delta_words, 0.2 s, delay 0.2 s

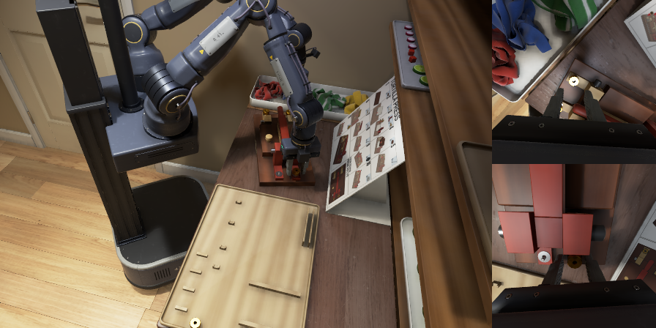R 186 786 781, 0 100 0, 99 0 16, 36. L 189 713 1095, 1 100 0, 45 -1 -89, 36. Base. Camera 1601, 2 70 71, 100 -3 0

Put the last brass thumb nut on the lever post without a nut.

R left 1 up 14 near 2 L left 14 up 19 near 1 ccw 49 B500500500
